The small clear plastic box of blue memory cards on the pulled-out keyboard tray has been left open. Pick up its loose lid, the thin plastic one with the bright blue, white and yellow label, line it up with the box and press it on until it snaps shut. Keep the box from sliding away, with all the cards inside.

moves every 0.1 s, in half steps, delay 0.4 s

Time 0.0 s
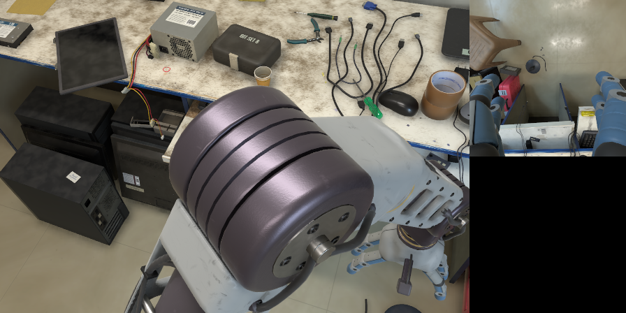C553 R554696328500600500406500535126t518426647i518574647m482574647r482426647e499565293

hold
R492502514t500504500i500496500m500496500r500504500
R477506536t500507500i500493500m500493500r500507500
R461510561t500510500i500490500m500490500r500510500
R448514579t500510500i500490500m500490500r500510500
R440516591t500507502i500488503m500488503r500512503
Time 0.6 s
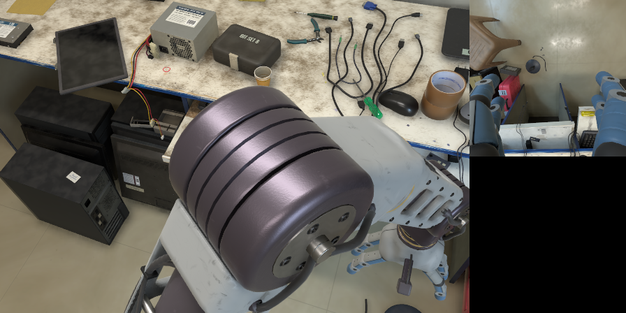C553 R553696329500600500407500536126t518427647i518573647m482573647r482427647e499565294

R438516595t500496500i500501500m500501500r500499500
R436518593t500497499i500500499m500500499r500500499
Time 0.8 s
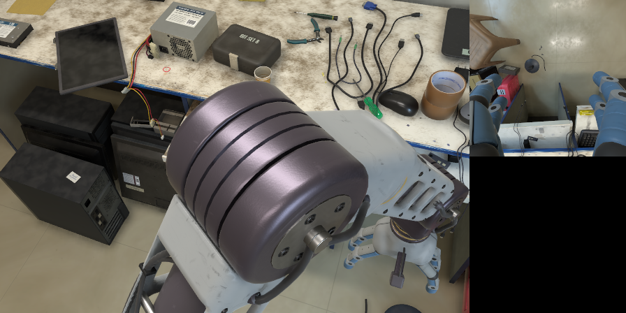C553 R550697334500600500407500535117t518433647i518567647m482567647r482433647e498565297

R438520593t500500499i500501498m500501498r500499498
R438520593t500505499
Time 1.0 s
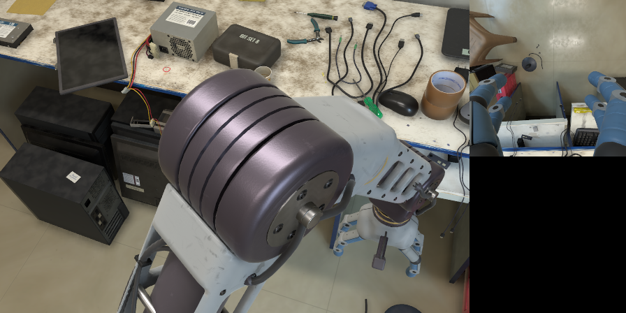C553 R544698343500600500407500536105t518439647i518560647m482560647r482439647e496566302

R438520595t500513501i500485501m500485501r500515501
R438518595t500502500i500501500m500501500r500499500
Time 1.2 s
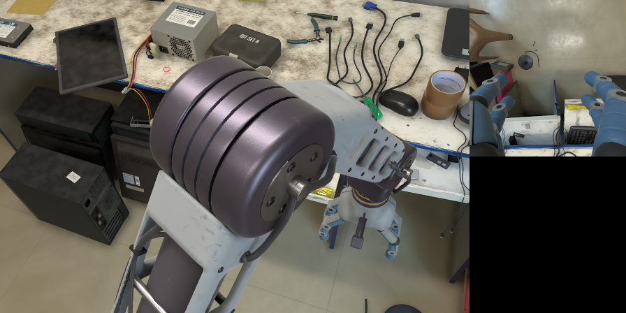C553 R538700353500600499407500536110t518435647i518561648m482561648r482439648e494568307

R438518595i500502500m500502500r500498500
R438518593
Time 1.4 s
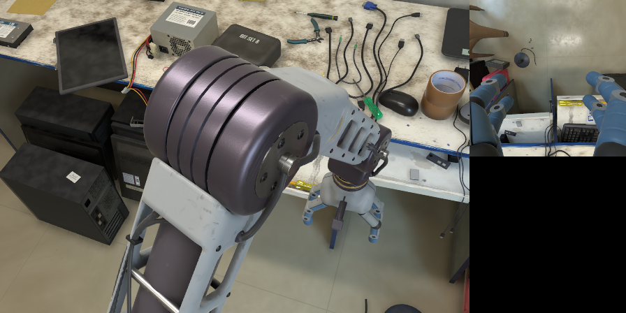C553 R532702362500600499407500536106t518438647i518560647m482560647r482440647e491570313

R438520593
R438522593
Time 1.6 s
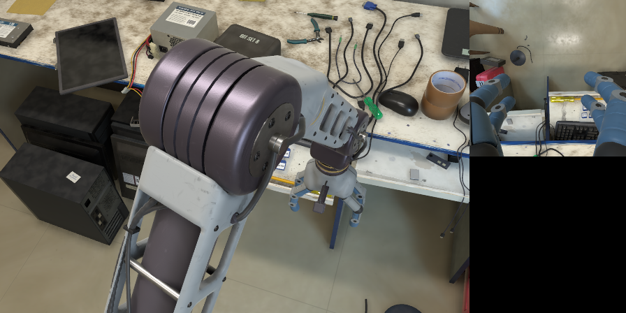C553 R525704372500600499406500535092t518445647i518553648m482553648r482447648e489572318

R438520593
R438522593
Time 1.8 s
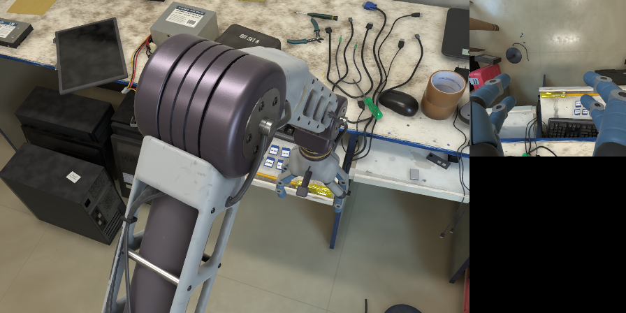C553 R519706381500600499407500536102t518440647i518559647m482559647r482441647e486575324

R440522593
R440524593
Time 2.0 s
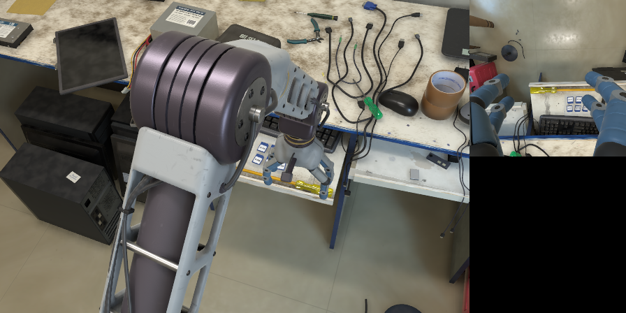C553 R513708390500600499407500536103t518440647i518559647m482559647r482441647e484579330

R440522593
R440524593
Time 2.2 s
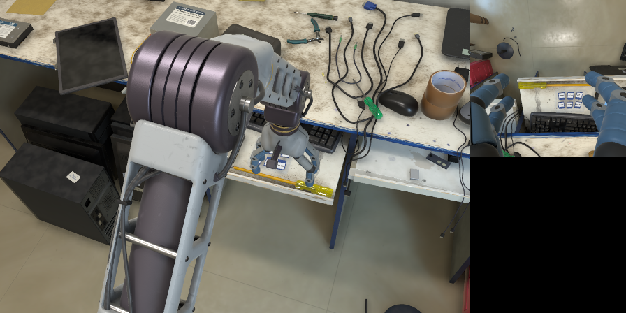C553 R507710400500600500407500536103t518440647i518559647m482559647r482441647e481583336

R438524593
R438526593
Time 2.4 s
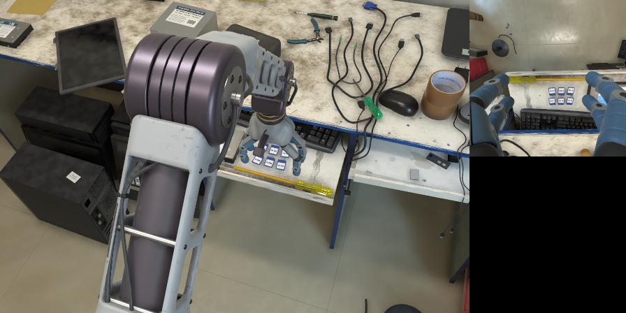C553 R501712409500600499407500536103t518440647i518559647m482559647r482441647e478588341

R438528593
R444528587
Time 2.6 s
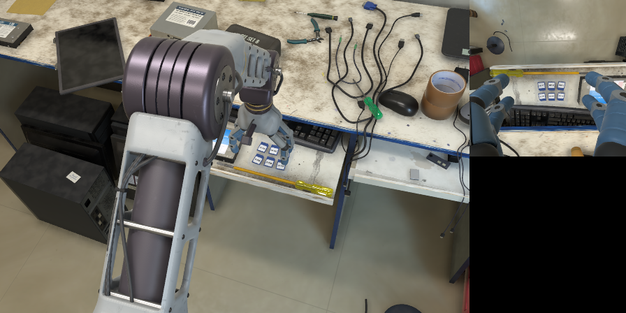C553 R495715418500600499407500536103t518440647i518559647m482559647r482441647e475594347

R448526577
R459522563
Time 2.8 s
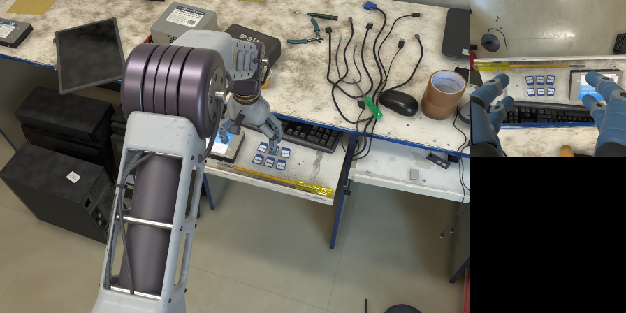C553 R488717428500600499406500535103t518440647i518559647m482559647r482441647e472600352

R467518547
R479512530
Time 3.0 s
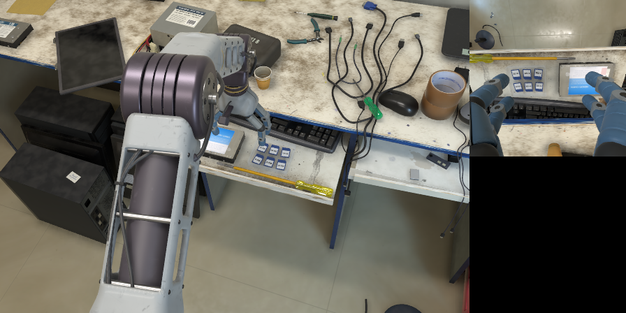C553 R483720437500600499407500535103t518440647i518559647m482559647r482441647e468608357

hold
R500500504
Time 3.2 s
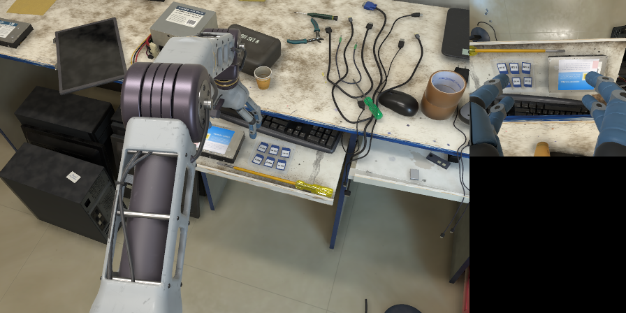C553 R478722443500600499407500535103t518440647i518559647m482559647r482441647e466615361

hold
hold
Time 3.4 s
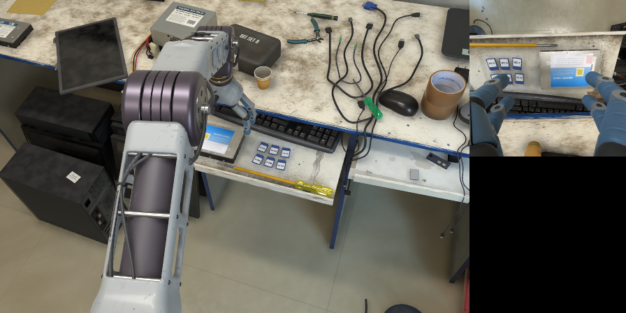C553 R475724447500600499406500535103t518440647i518559647m482559647r482441647e465619363

R474530511
R448562521
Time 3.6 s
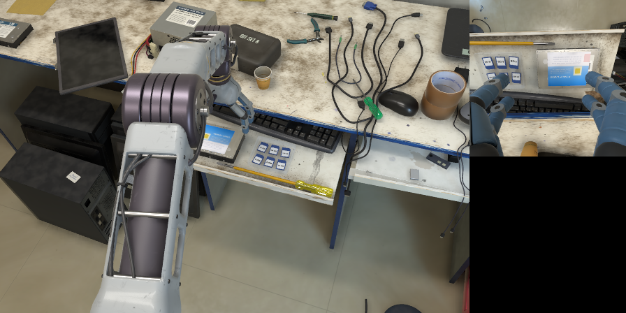C553 R475724447500600500406500535103t518440647i518559647m482559647r482441647e465620363

R438588523
R456584519
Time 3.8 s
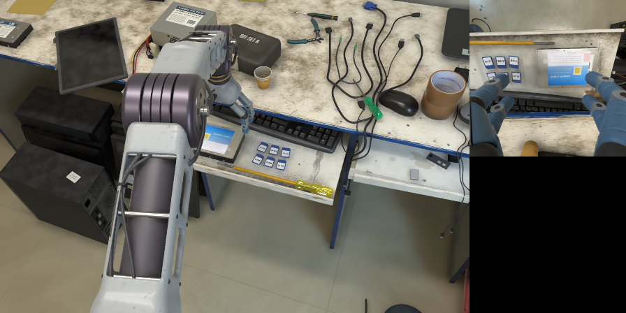C553 R475724447500600500406500535103t518440647i518559647m482559647r482441647e465620363

R474574513
R488556506
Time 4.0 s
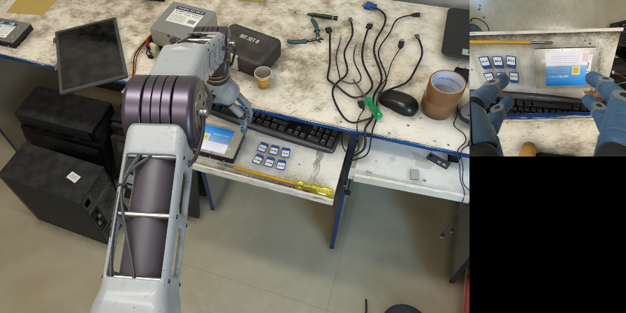C553 R471729449500600500407500535103t518440647i518559647m482559647r482441647e462625365

R498528502
R500512500
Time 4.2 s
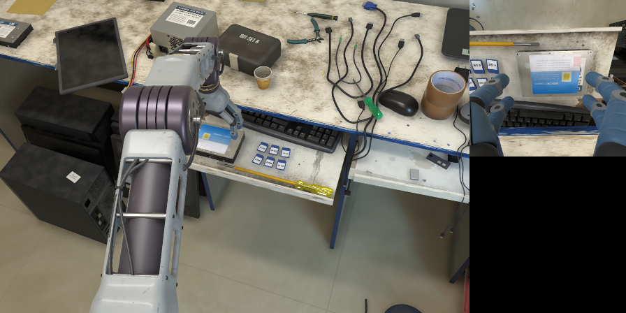C553 R466738451500600500407500536103t518440647i518559647m482559647r482441647e459633367

hold
hold
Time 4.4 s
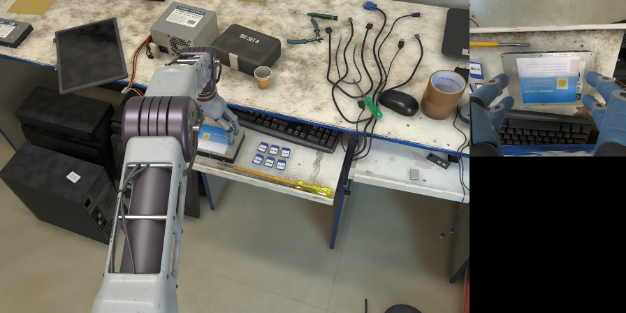C553 R464744452500600500406500535103t518440647i518559647m482559647r482441647e459638368

R500500500
R498504498
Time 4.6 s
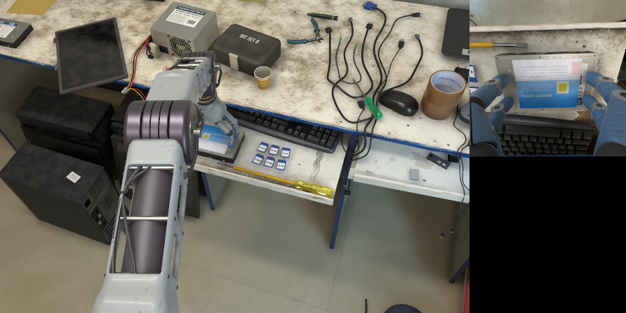C553 R464745452500600500406500535103t518440647i518559647m482559647r482441647e459639368

R498508498
R498508500
R500508500
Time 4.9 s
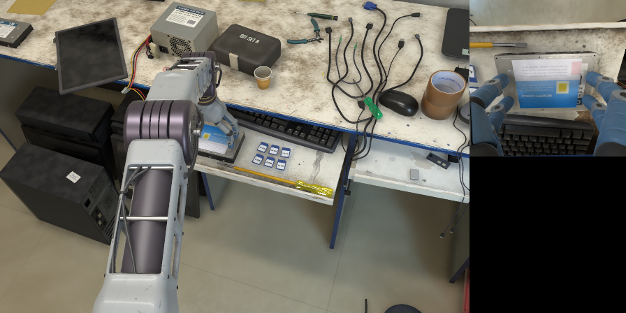C553 R464745452500600500406500535103t518440647i518559647m482559647r482441647e459639368

R500508500
R500508500
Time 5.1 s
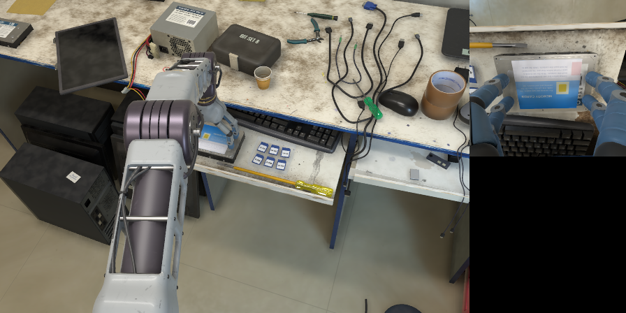C553 R464746452500600500406500535103t518440647i518559647m482559647r482441647e459639368

R500500500
hold
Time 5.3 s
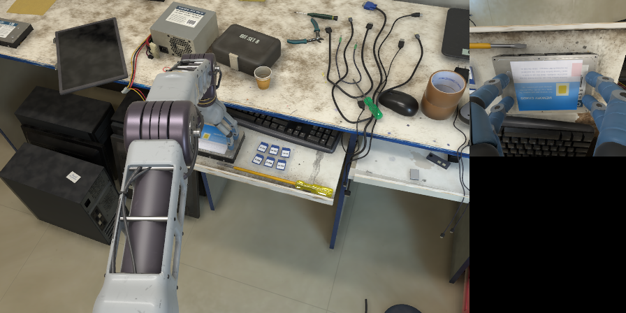C553 R464747452500600500406500535103t518440647i518559647m482559647r482441647e459640368

hold
hold
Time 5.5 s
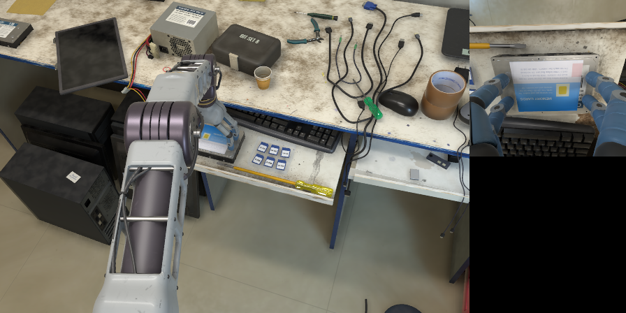C553 R464747452500600500406500535104t518440647i518560647m482560647r482440647e459640368

hold
hold
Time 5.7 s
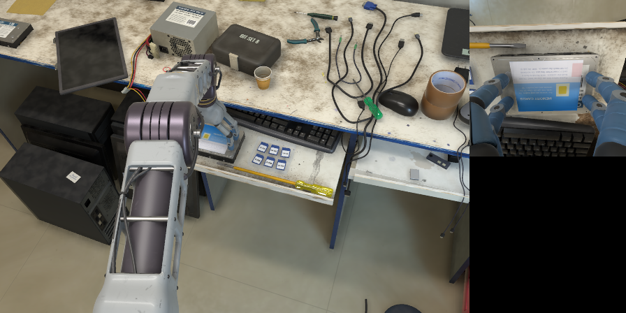C553 R464747452500600500406500535104t518440647i518560647m482560647r482440647e459640368

Rt500503500
Rt500506500i500496500m500496500r500504500
R500502500t500509500i500493500m500493500r500507500
Rt500511500i500490500m500490500r500511500
Rt500503500i500498500m500498500r500502500
Rt500504501i500489501m500489501r500511501
Rt500510500i500480500m500480500r500519500
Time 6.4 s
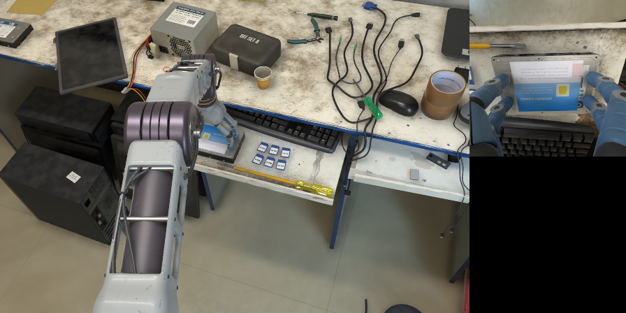C553 R464747452500600500406500535099t518443647i518558647m482558647r482441647e458640368

Rt500516500i500473499m500473499r500527499
Rt500516499
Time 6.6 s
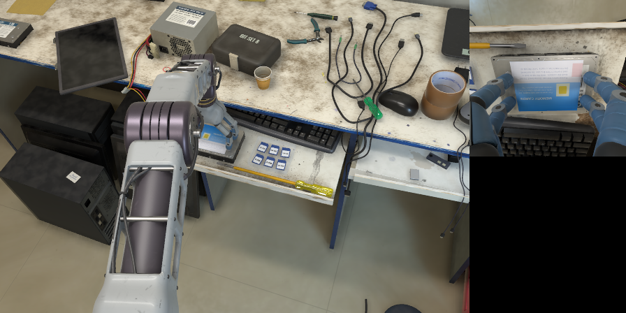C553 R464747452500600500406500535089t518448647i518554647m482553647r482447647e459640368

hold
hold
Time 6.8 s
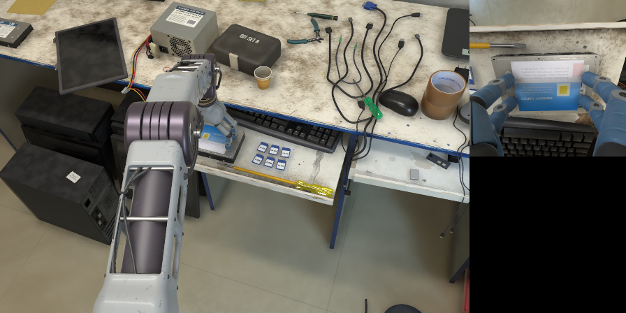C553 R464747452500600500406500535089t518448647i518553647m482553647r482446647e458640368

R500498498
R502490498
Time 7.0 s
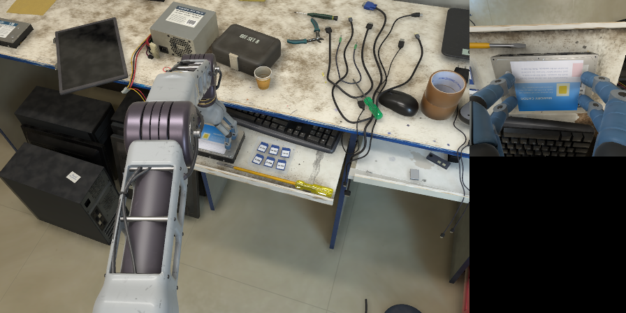C553 R464747452500600500406500535088t518448647i518553647m482553647r482446647e459640368

R510474496
R522462492
R546456485
R570462477
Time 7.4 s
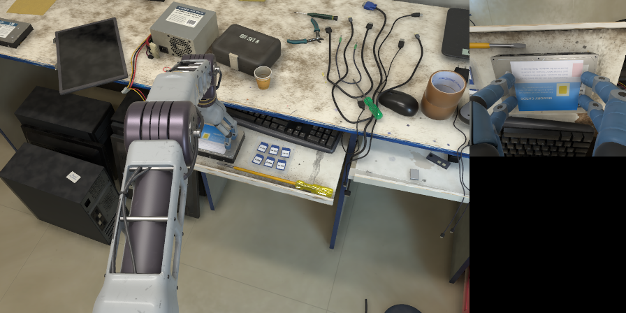C553 R464747452500600500407500535088t518448647i518553647m482553647r482446647e459639368

R587470470
R593482468
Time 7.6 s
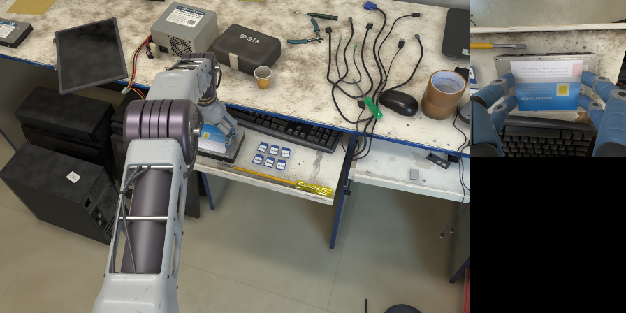C553 R465744451500600500407500535088t518448647i518553647m482553647r482446647e460636368

R595494466
R593502468
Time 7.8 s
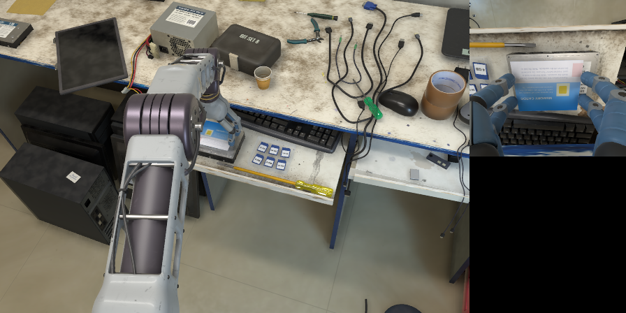C553 R470740450500600500406500535088t518448647i518553647m482553647r482446647e463631366

R585506472
R574508477
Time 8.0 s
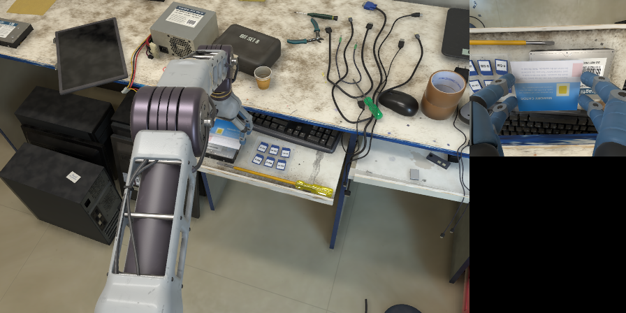C553 R479737446500600500407500535088t518448647i518553647m482553647r482446647e468627364

R556508481
R538506485
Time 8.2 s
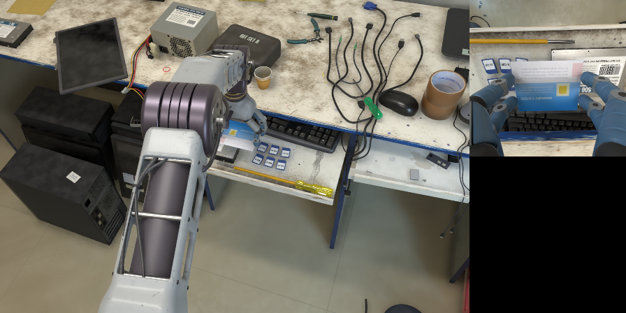C553 R489737443500600500407500535088t518448647i518553647m482553647r482446647e474625363

R520502492
hold
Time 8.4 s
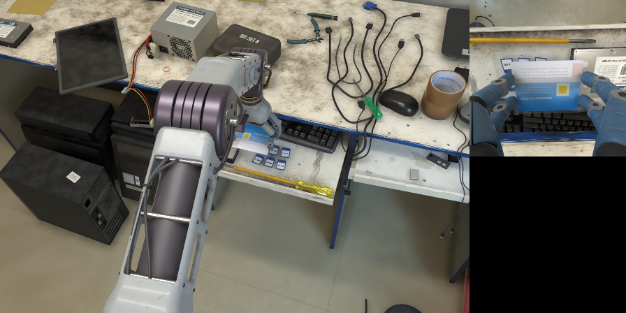C553 R497737440500600500406500535088t518448647i518553647m482553647r482446647e478625362

hold
hold
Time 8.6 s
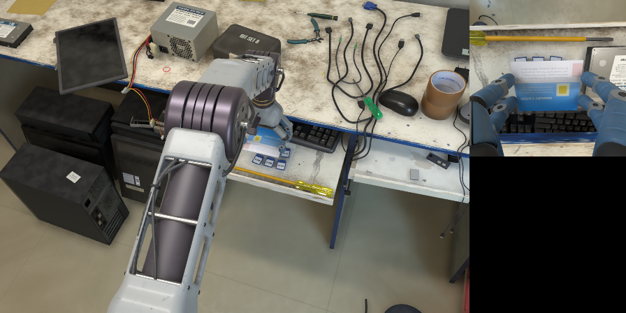C553 R502738439500600500406500535088t518448647i518553647m482553647r482446647e480625361

R500518500
R500534500
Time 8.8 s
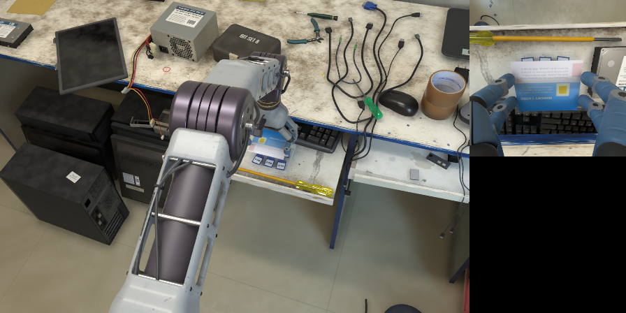C553 R504738438500600500406500535088t518448647i518553647m482553647r482446647e481625361

R502542500
R502534500
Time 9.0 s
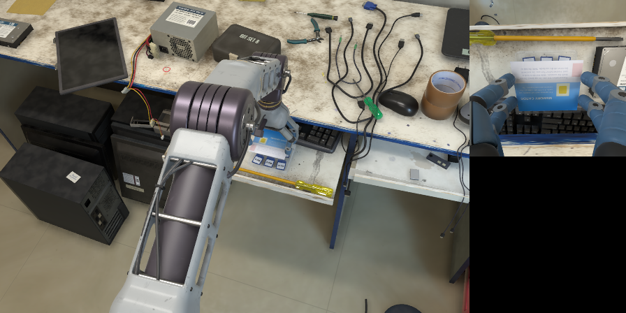C553 R504738438500600500406500535088t518448647i518553647m482553647r482446647e481625361

R500528500
R498522500
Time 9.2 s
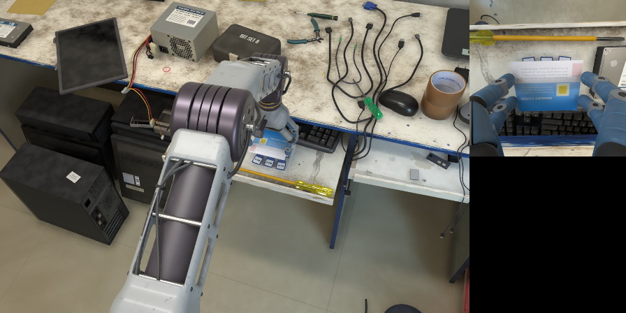C553 R504741438500600500406500535088t518448647i518553647m482553647r482446647e481628362

R500516500
R500512500
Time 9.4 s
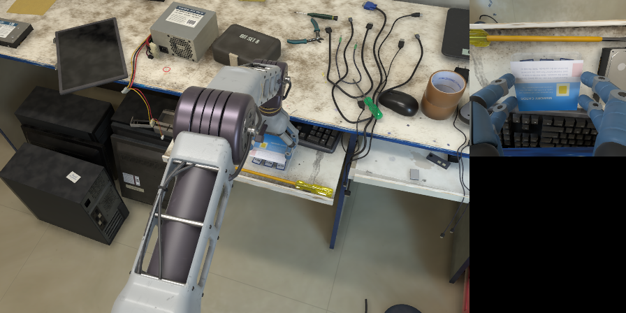C553 R504745438500600500406500535088t518448647i518553647m482553647r482446647e482630362

R500512498
R500512498
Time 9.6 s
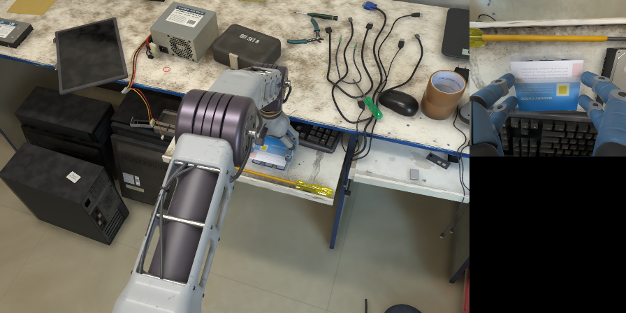C553 R504747438500600500406500535088t518448647i518553647m482553647r482446647e482632363

R500516496
R498518496
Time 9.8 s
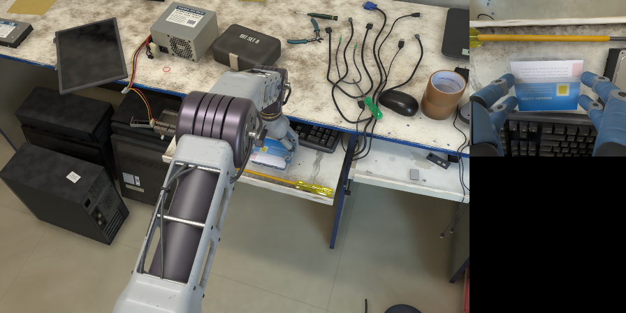C553 R504748438500600500406500535088t518448647i518553647m482553647r482446647e482633363

R498518496
hold
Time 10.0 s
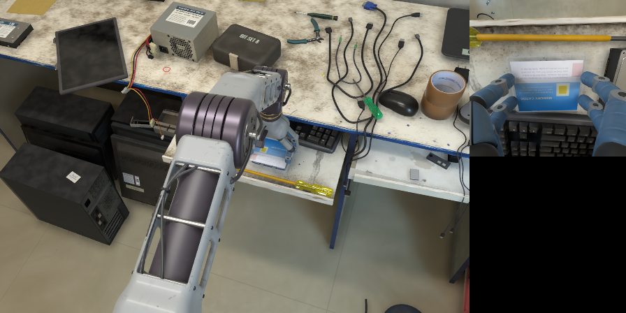C553 R504749438500600500406500535088t518448647i518553647m482553647r482446647e482633363

hold
R500510496
